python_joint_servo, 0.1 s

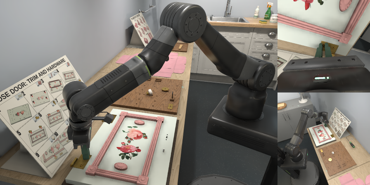R joints -62 66 49 0 65 -161, 438 567 20, 0 0 -100, -67 74 0, 8. Torso joints 501. Base. Camera -24 922 545, 51 -73 -46, -82 -57 0
arm.servo_j([-1.077, 1.144, 0.856, 0.001, 1.143, -2.802])
arm.gripper.move(0.008)
torso.move(0.501)
base.move(0.000, 0.000, 0.000)

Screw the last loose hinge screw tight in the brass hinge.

arm.servo_j([-1.076, 1.145, 0.854, 0.005, 1.144, -2.381])
arm.gripper.move(0.000)
